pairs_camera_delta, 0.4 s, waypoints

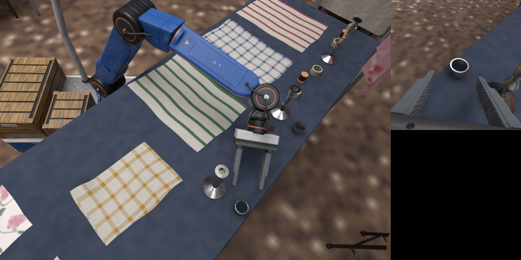R 167 170 757, -16 98 9, -99 -16 1, 74. Camera 791, 7 -50 -87

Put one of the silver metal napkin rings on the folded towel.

position x=-17 y=+77 z=+1 rotation rx=-1.1 ry=-0.2 rz=+0.0
